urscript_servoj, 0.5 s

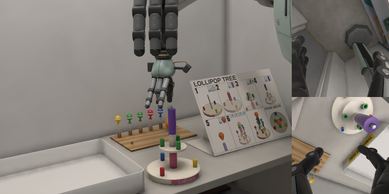R joints 107 51 -118 116 -72 3 78, 464 -266 237, 0 0 -100, 26 97 0, 67, tips 0 -43 145, 23 101 130, 0 42 146, -23 98 133. L joints 1 134 13 119 -75 44 -140, 389 402 506, 0 0 -100, 0 -100 0, 126, tips 0 76 145, 23 -74 147, 0 -74 147, -23 -74 147. Torso joints 914. Base. Camera 315 1023 562, 16 -96 -23, -99 -15 -4
servoj([1.8622, 0.8893, -2.0603, 2.0291, -1.2528, 0.0497, 1.3674]) # right
rq_move(120) # right
set_thumb([0.000, -0.043, 0.145]) # right
set_index([0.023, 0.101, 0.130]) # right
set_middle([0.000, 0.042, 0.146]) # right
set_ring([-0.023, 0.098, 0.133]) # right
servoj([0.0125, 2.3358, 0.2355, 2.0786, -1.3173, 0.7667, -2.4404]) # left
rq_move(0) # left
set_thumb([0.000, 0.076, 0.145]) # left
set_index([0.023, -0.074, 0.147]) # left
set_middle([0.000, -0.074, 0.147]) # left
set_ring([-0.023, -0.074, 0.147]) # left
set_torso([0.914])
set_base([0.000, 0.000, 0.0000])

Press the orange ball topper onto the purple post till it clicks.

servoj([1.7932, 1.0367, -2.1088, 1.7558, -1.2048, 0.0436, 1.0654]) # right
rq_move(98) # right
set_thumb([0.000, -0.048, 0.145]) # right
set_index([0.023, 0.102, 0.129]) # right
set_middle([0.000, 0.047, 0.146]) # right
set_ring([-0.023, 0.100, 0.131]) # right
servoj([0.0129, 2.3362, 0.2361, 2.0799, -1.3175, 0.7664, -2.4392]) # left
set_base([0.000, 0.000, 0.0002])
